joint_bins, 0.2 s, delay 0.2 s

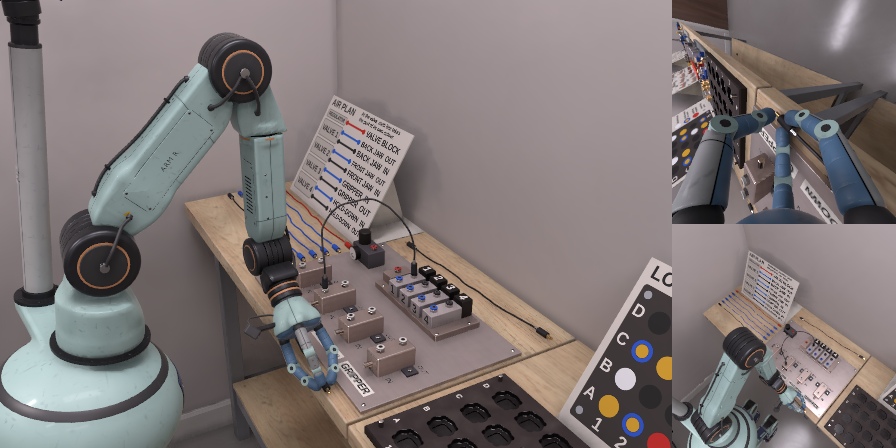R joints 12 29 144 -97 49 22, 230 -253 9, -8 -77 -63, 41 55 -73, 15, tips 0 -20 147, 9 4 148, -15 7 149. Torso joints 255. Camera -279 -1015 755, 53 73 -44, 81 -59 -2

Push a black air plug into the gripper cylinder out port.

128 128 128 128 128 128 1 128 128 128 129 129 128 128 128 128 128
